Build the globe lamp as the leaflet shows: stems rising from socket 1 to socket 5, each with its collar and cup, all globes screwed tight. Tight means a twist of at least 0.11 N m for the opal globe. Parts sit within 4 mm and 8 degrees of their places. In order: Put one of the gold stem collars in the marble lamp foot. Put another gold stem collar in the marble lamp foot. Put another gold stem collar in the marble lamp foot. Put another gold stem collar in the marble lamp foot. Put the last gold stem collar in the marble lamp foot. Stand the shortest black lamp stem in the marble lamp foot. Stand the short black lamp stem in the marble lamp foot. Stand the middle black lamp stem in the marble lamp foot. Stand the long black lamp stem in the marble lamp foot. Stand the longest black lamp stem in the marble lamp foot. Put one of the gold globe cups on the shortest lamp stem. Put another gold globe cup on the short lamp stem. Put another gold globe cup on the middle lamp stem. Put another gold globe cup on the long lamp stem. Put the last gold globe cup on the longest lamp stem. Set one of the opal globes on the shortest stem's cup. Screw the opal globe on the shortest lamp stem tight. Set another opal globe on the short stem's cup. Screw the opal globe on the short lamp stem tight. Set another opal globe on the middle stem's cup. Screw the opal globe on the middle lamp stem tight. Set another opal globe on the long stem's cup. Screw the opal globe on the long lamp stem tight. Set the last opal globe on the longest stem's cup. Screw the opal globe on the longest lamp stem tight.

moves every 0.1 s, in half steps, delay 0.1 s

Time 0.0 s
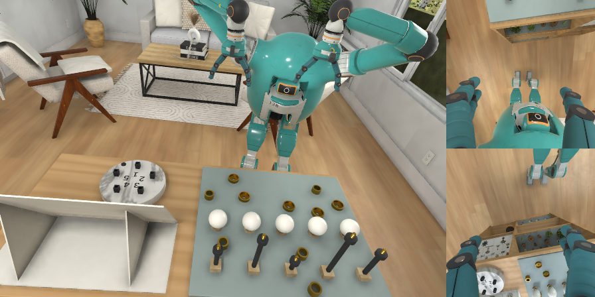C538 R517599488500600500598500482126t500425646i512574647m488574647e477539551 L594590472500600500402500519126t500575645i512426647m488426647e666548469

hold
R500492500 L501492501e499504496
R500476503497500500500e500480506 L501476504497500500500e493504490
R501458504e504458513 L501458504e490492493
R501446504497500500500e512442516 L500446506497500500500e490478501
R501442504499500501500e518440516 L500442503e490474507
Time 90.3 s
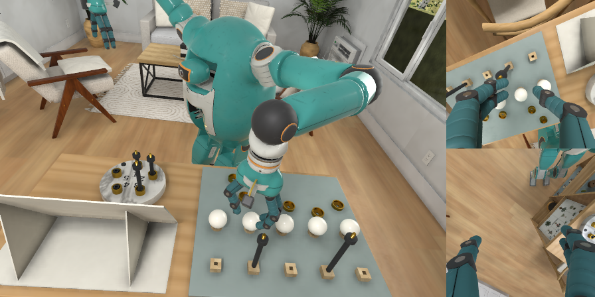C538 R394578504500600499566499425126t500425646i512574647m488574647e415521576 L525611338500600500410500544039t500528645i512472647m488472647e581554386

L535528478
L517518489
hold
hold
L497516500
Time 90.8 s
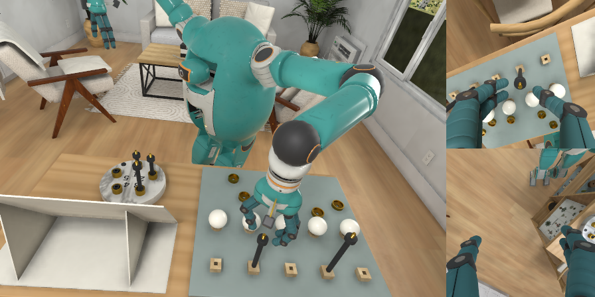C538 R394578504500600499566499425126t500425646i512574647m488574647e415521576 L534616332500600500410500544039t500528645i512472647m488472647e584554388

L497534500
L499536501
L499528501
L500516500
hold
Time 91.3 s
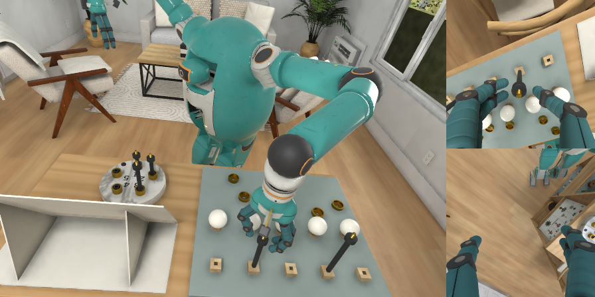C538 R394578503500600499566499425126t500425646i512574647m488574647e415521576 L534623332500600500410500544039t500528645i512472647m488472647e583556387

hold
Lt500496500i500504500m500505500
Lt500488500i500512500m500513500
Lt500488500i500512500m500513500
Lt500494500i500505500m500505499
Lt500495498i500504499m500505498
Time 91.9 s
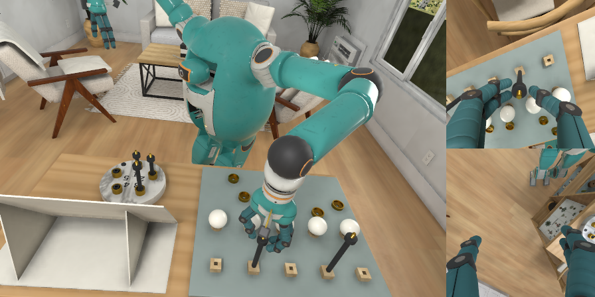C538 R394578504500600499566499425126t500425646i512574647m488574647e415521576 L534623332500600500410500544022t500520646i512480647m488481647e583556387

Lt500490496i500508497m500509497
L500496500t500489496i500509497m500510497
L500476500
L496450501t500489496m500509497
L486432508
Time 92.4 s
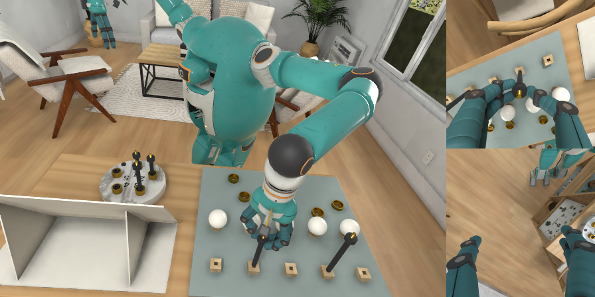C538 R394578503500600499566499425126t500425646i512574647m488574647e415521576 L534622332500600500410500544016t500517645i512484646m488484646e583555387

L470424517
L445426529
L424432539e465494483
L414442545
L407448550503498500500
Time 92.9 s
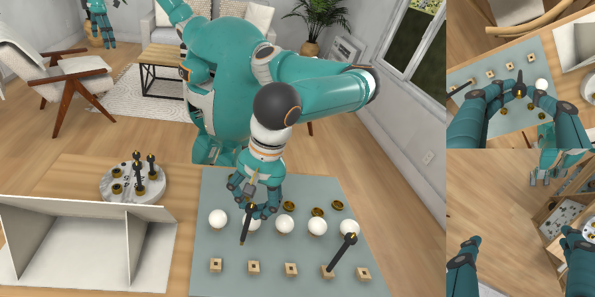C538 R394578503500600499566499425126t500425646i512574647m488574647e415521576 L522602338500600499410501544016t500516645i512484646m488484646e579553385

L405452551
L405460551
L404464549
L399468551e421490486
L397474553e421474495
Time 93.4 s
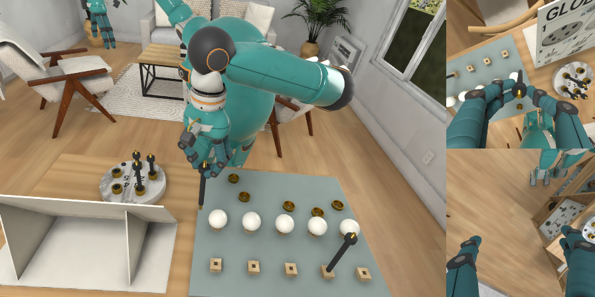C538 R394578503500600499566499425126t500425646i512574647m488574647e415522576 L496589352500600500410500543016t500516645i512484646m488484646e561554379

L399478554e421470500
L399486554e415476503
L397492553e412476509
L397496553e410484513
L398502555e406494517
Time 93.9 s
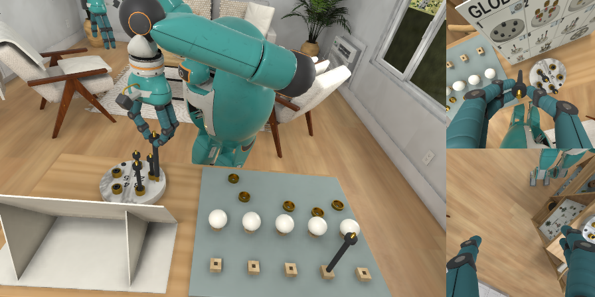C538 R394578504500600499566499425126t500425646i512574647m488574647e415521576 L470584365500600500410500543016t500516645i512484646m488484646e537547379

L399514554
L402524551
L414544545
L428558537
L453572525499498501500
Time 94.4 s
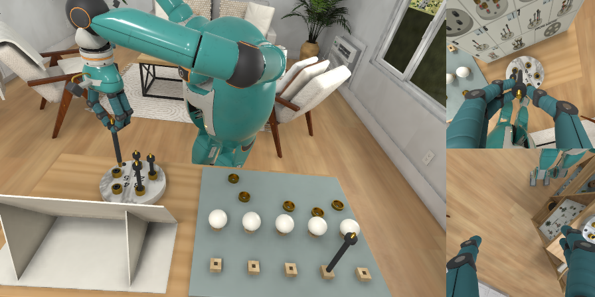C538 R394578504500600499566499425126t500425646i512574647m488574647e415521576 L440590381500600501410500543016t500516645i512484646m488484646e512548385

L474578513t500489496i500509497
L490568504t500487495i500510497m500510497
L499550501
L501526499t500489496i500509497m500509497
Lt500491496i500508497m500508497
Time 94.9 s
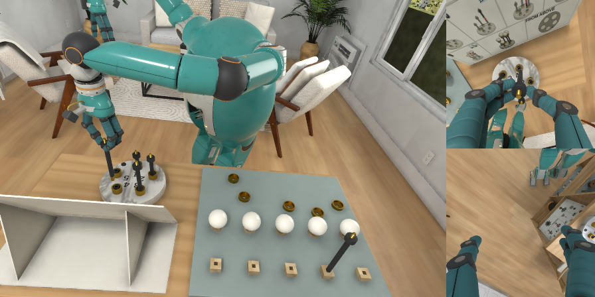C538 R394578503500600499566499425126t500425646i512574647m488574647e415521576 L433607385500600500409500542015t500516645i512484646m488484646e507557385

L500500500
hold
hold
L501504501
L501508501500500497500
L503508500
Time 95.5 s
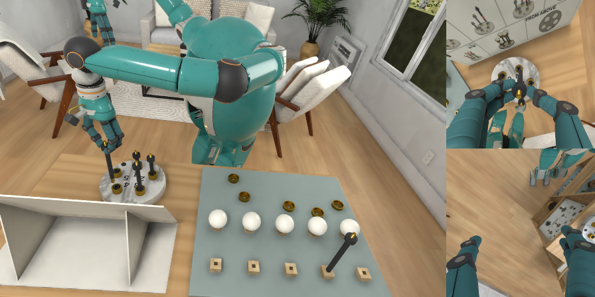C538 R394578504500600499566499425126t500425646i512574647m488574647e415521576 L433609385500600500409500542016t500517645i512484646m488484646e507558385

L501508501500500497500
L501508501
L501508501497500497500
L501510499
L500510500
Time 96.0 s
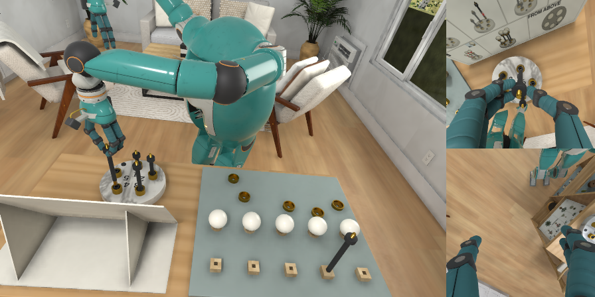C538 R394578504500600499566499425126t500425646i512574647m488574647e415521576 L434611385502600500409502542016t500517645i512484646m488484646e507559385

L500510500
L500508500
L500510500
L500510500
L500510500
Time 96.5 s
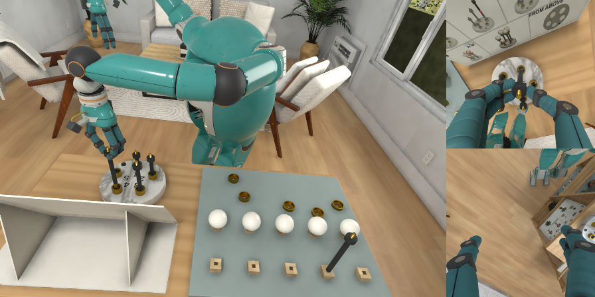C538 R394578504500600499566499425126t500425646i512574647m488574647e415521576 L434614385503600499409503542015t500517645i512484646m488484646e506560385

L500510500
L500510500
L500508500
L500508500
L500508500
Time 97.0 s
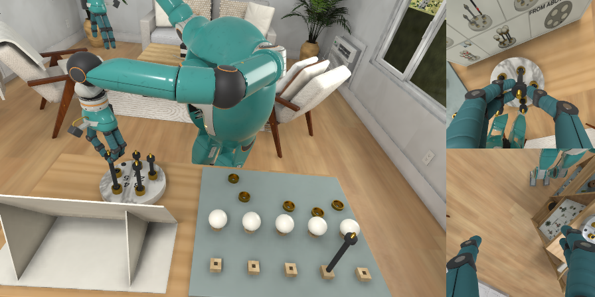C538 R394578504500600499566499425126t500425646i512574647m488574647e415521576 L434617385503600499409503542015t500517645i512484646m488484646e506561385

L500506500
hold
Lt500490497i500508497
Lt500488495i500510496m500509497
Lt500490497i500508498m500507498
L500502500t500497499i500503499m500503499
L500500500t500501500i500499500m500499500
L500498500t500502500i500498500m500498500
L500494500t500503500i500496500m500496500
L504474499t500504500i500496500m500496500
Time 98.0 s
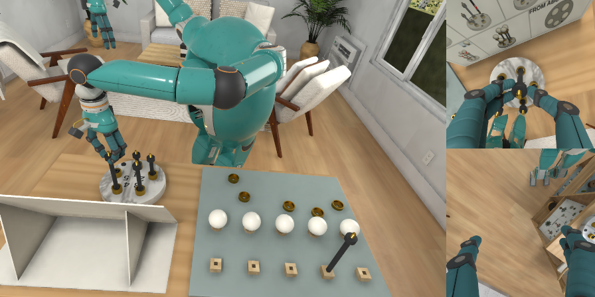C538 R394578504500600499566499425126t500425646i512574647m488574647e415521576 L434618385503600499409503542018t500518645i512483646m488483646e506562385

L511454495t500510500i500490500m500490500
L537446487i500492500
L564450478
L587458467503500500500
L603466461
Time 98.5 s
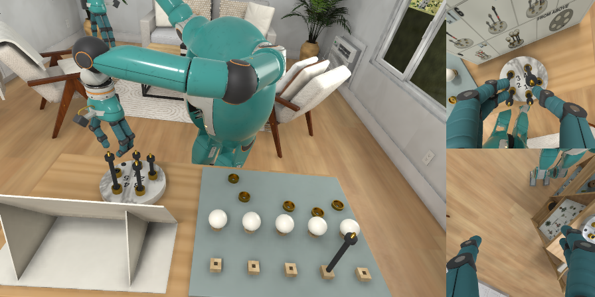C538 R394578504500600499566499425126t500425646i512574647m488574647e415521576 L442607382503600499409503542038t500528645i512473646m488473647e514556382

L612470458
L613474460500500500500
L612478461e609482496
L610480459500502500500e606482505
L612484458e604488512
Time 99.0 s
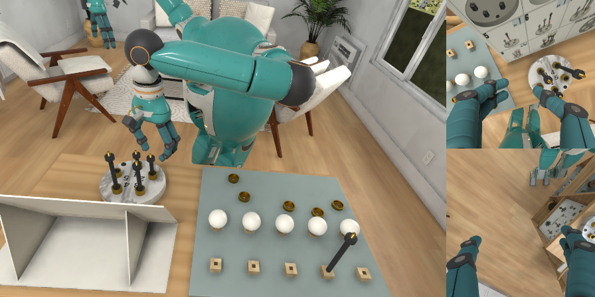C538 R394578504500600499566499425126t500425646i512574647m488574647e415521576 L472599371502600499409502542040t500529645i512473646m488472647e544552378

L613486460e600490519
L613488460e595490526
L613494460501500499500e591488532
L613496460
L612500458501500501500
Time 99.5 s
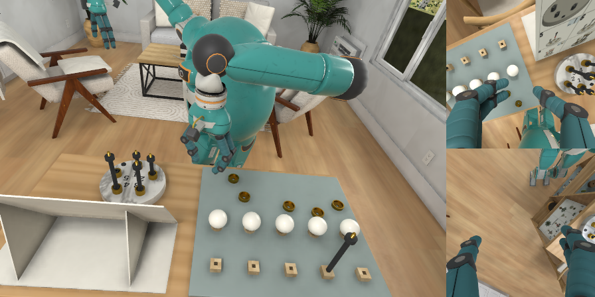C538 R394578504500600499566499425126t500425646i512574647m488574647e415521576 L503595360502600500410502543040t500529645i512473646m488472647e572548384

L613504457
L614504458
L613508460
L613510460
L613514460
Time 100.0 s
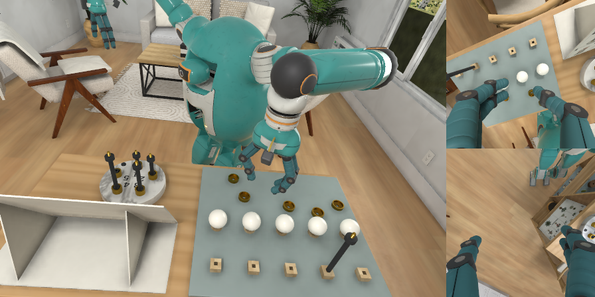C538 R394578504500600499566499425126t500425646i512574647m488574647e415521576 L535596348501600500410500543040t500529645i512473646m488472647e591545396

L610516459
L610520459500502500500
L610522459
L603526464
L590530467
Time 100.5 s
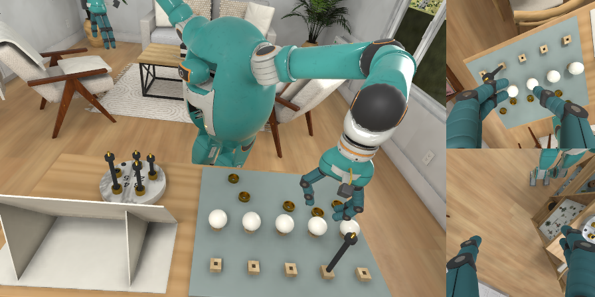C538 R394578504500600499566499425126t500425646i512574647m488574647e415521576 L566601337500600501410500544040t500529645i512473646m488472647e599543403

L564534478
L537532487e503510497
L517520492
hold
hold
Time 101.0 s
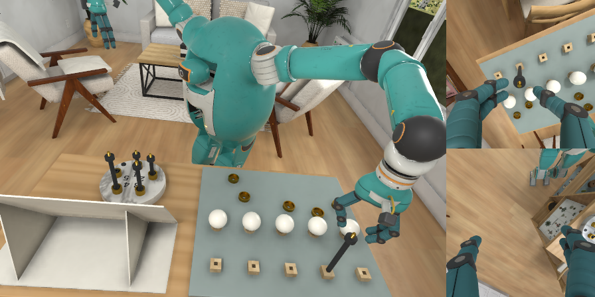C538 R394578504500600499566499425126t500425646i512574647m488574647e415521576 L582609332500600501410500544040t500529645i512473646m488472647e599545403

hold
L497516500499500501500
L496534498497500503500
L499536499
L499528499
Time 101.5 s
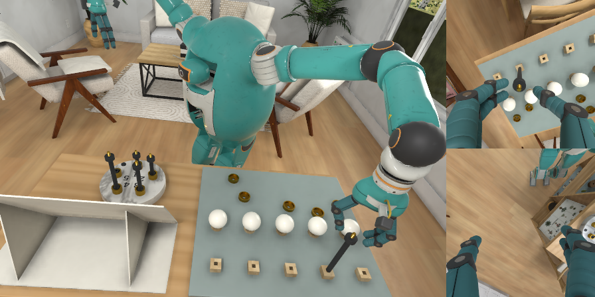C538 R394578504500600499566499425126t500425646i512574647m488574647e415521576 L581613332500600500410500544040t500529645i512473646m488472647e599545403

L499516501
hold
hold
hold
L501500499t500493500i500508500m500508500
L503500497t500489500i500511500m500512500
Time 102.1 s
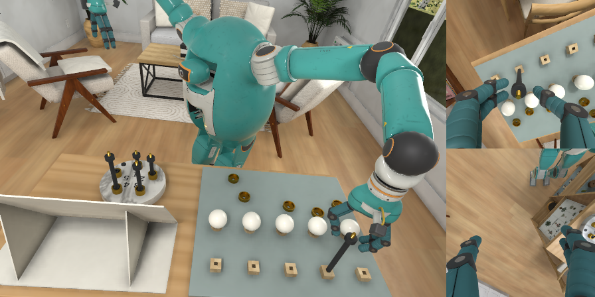C538 R394578504500600499566499425126t500425646i512574647m488574647e415521576 L581617332499600500410500544040t500529645i512473646m488472647e599545403

Lt500489500i500511500m500512500
Lt500498500i500501500m500501500
Lt500496499i500504499m500504499
Lt500491497i500507498m500508497
Lt500488496i500510497m500511497
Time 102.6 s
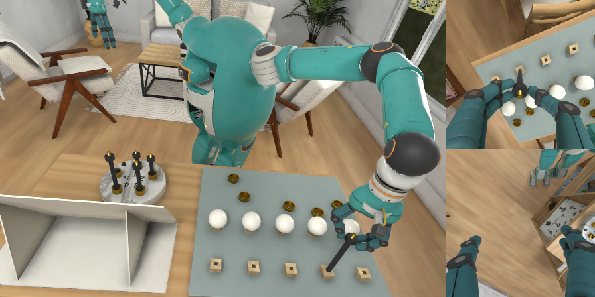C538 R394578504500600499566499425126t500425646i512574647m488574647e415521576 L581617331499600500410500544021t500520645i512482646m488481647e599545403

L500496500
L500476500t500489496
L497452503
L483444514i500508498
L462446527t500489496m500510497
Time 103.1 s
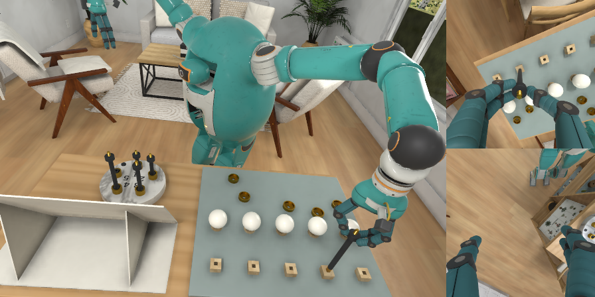C538 R394578503500600499566499425126t500425646i512574647m488574647e415521576 L581611331499600499410500544016t500517645i512485646m488484646e600544404

L438450542t500487495i500510497m500511496
L420454556t500486494i500511496m500512495
L410458562
L405462565i500511496e500502500
L405466565m500512496e495506491
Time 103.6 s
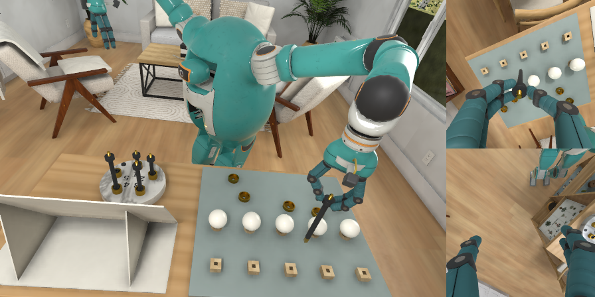C538 R394578503500600499566499425126t500425646i512574647m488574647e415521576 L566599342500600499410500544015t500517644i512485646m488484646e602542408

L403468566
L405470565
L400472563
L401474561503498500500
L398476558
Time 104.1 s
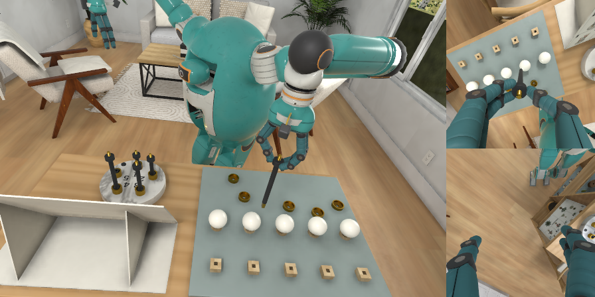C538 R394578504500600499566499425126t500425646i512574647m488574647e415521576 L536589362500600499410500544015t500517644i512485646m488484646e598543403

L396480556
L395482555
L392486552e411506441
L388490548e401502450
L388492545
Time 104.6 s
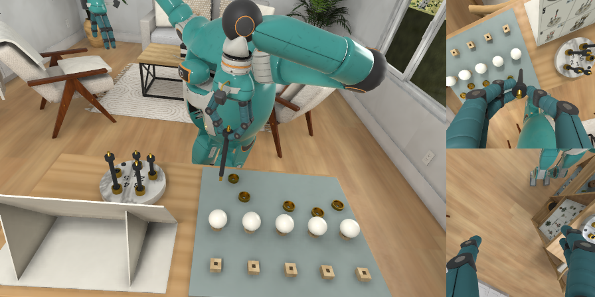C538 R394578504500600499566499425126t500425646i512574647m488574647e415521576 L508584377500600499410500543015t500517644i512485646m488485646e578546387

L388496542
L386498539
L386502536
L386506533
L384508532e392484511
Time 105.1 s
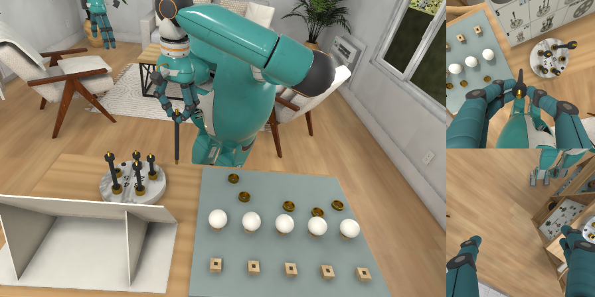C538 R394578503500600499566499425126t500425646i512574647m488574647e415521576 L479583387500600500410500543015t500517644i512485646m488485646e546547379

L384510532e396480521
L386514531e395494525
L387526529
L393536526
L410550521
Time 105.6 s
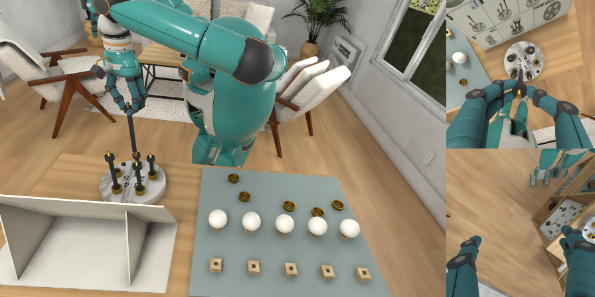C538 R394578504500600499566499425126t500425646i512574647m488574647e415521576 L447586396500600500410500543015t500517644i512485646m488485646e515545385

L432562515500498503500
L460560507
L483548502
L496528501
hold
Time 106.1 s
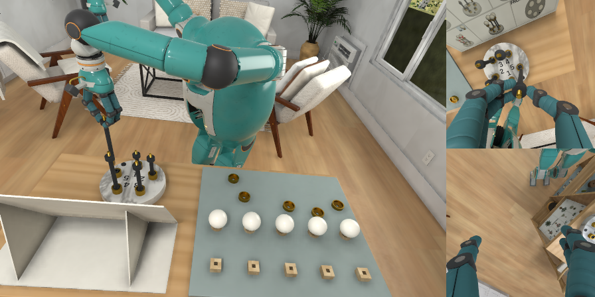C538 R394578504500600499566499425126t500425646i512574647m488574647e415521576 L428601401500600500409500542015t500517644i512485646m488485646e501552390

hold
hold
hold
L500504500499500499500
L500508500497502497500
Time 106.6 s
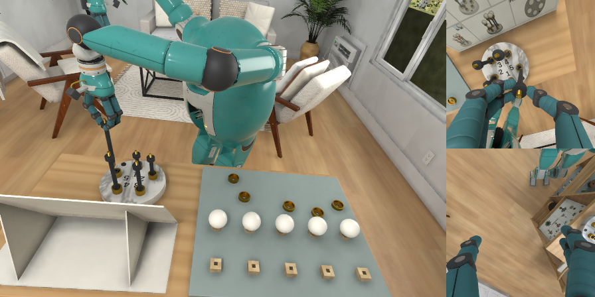C538 R394578504500600499566499425126t500425646i512574647m488574647e415521576 L428603401499600500409499542015t500517644i512485646m488485646e501553389

L500510500496502496500
L500510500
L500510500499500499500
L500510500
L500510500
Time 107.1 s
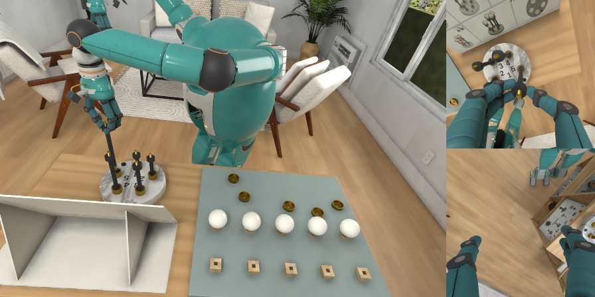C538 R394578504500600499566499425126t500425646i512574647m488574647e415521576 L428606401502600497410503543015t500517644i512485646m488485646e500554390

L500510500
L500510500
L500510500
L500510500
L500510500
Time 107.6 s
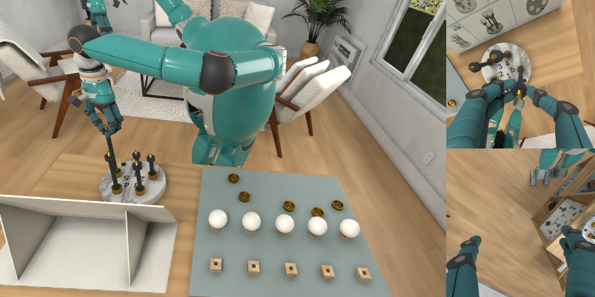C538 R394578504500600499566499425126t500425646i512574647m488574647e415521576 L428608401502600497410503543015t500517644i512485646m488485646e500555390

L500508500
L500508500
L500510500
L500510500
hold
